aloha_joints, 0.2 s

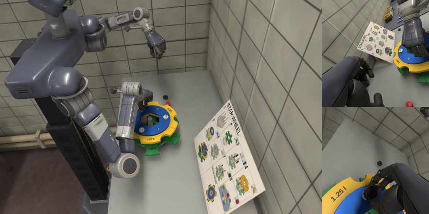R joints 38 41 -89 127 45 -80 3, 283 26 167, -1 1 -100, 27 96 0, 12, tips 8 32 123, 26 63 125, 4 54 123, -10 41 57, -22 42 51. L joints 90 80 -73 117 117 -70 -37, 373 224 314, 10 -18 -98, -46 86 -21, 22, tips 16 -21 106, 17 -73 108, 6 -44 74, -10 -40 66, -22 -39 60. Torso joints 691. Base. Camera 396 -831 974, -2 72 -69, 100 -4 -7
[1.568, 1.389, -1.273, 2.038, 2.041, -1.214, -0.652, 0.23, 0.016, -0.021, 0.106, 0.017, -0.073, 0.108, 0.006, -0.044, 0.074, -0.010, -0.040, 0.066, -0.022, -0.039, 0.060, 0.659, 0.713, -1.555, 2.211, 0.794, -1.399, 0.056, 0.12, 0.008, 0.032, 0.123, 0.026, 0.063, 0.125, 0.004, 0.054, 0.123, -0.010, 0.041, 0.057, -0.022, 0.042, 0.051, 0.691, 0.000, 0.000, 0.000]

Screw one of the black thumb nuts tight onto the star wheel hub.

[1.574, 1.387, -1.272, 2.042, 2.042, -1.216, -0.653, 0.23, 0.016, -0.022, 0.106, 0.017, -0.073, 0.108, 0.006, -0.044, 0.074, -0.010, -0.040, 0.066, -0.021, -0.039, 0.060, 0.630, 0.678, -1.572, 2.251, 0.675, -1.456, 0.201, 0.00, 0.025, 0.067, 0.106, 0.020, 0.040, 0.115, 0.005, 0.045, 0.118, -0.011, 0.042, 0.056, -0.021, 0.042, 0.051, 0.691, 0.000, 0.000, 0.000]
